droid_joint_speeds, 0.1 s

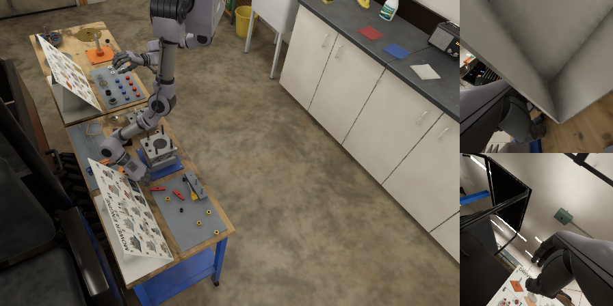R joints -7 -1 77 121 -64 -132, 412 -1 217, 64 69 -33, 11 34 93, 30, tips 15 24 125, 22 69 125, 5 70 125, -13 69 122, -33 70 109. L joints -3 17 50 5 -96 126, 114 465 8, -35 -31 -88, 79 -60 -10, 13, tips 14 -27 124, 22 -66 126, 5 -44 74, -11 -40 66, -27 -38 60. Torso joints 721. Base. Camera -319 1189 1256, 6 -62 -78, -97 -21 9

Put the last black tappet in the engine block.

[0.00, 0.00, 0.01, 0.00, 0.00, 0.01, 0.68, 0.000, 0.000, 0.000, 0.000, 0.000, 0.000, 0.000, 0.000, 0.000, 0.000, 0.000, 0.000, 0.000, 0.000, 0.000, 0.00, 0.00, 0.01, 0.00, -0.01, 0.00, 0.89, -0.003, -0.029, -0.006, -0.004, 0.026, -0.001, 0.000, 0.000, 0.000, 0.000, 0.000, 0.000, 0.000, 0.000, 0.000, -0.002, 0.000, 0.000, 0.00]
